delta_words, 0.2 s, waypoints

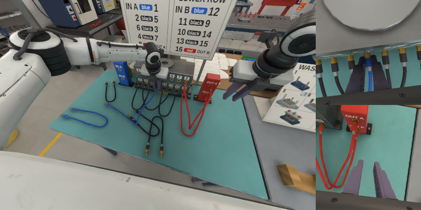R 297 318 292, 8 96 28, 96 0 -28, 25. L -4 444 486, 9 95 30, 96 0 -28, 15. Base. Head 10 52. Camera 1366, 0 79 62, 100 0 0

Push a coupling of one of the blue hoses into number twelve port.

R left 1 near 1 tipaway 0 L right 2 tipaway 0 open 10 B500500500 E498495
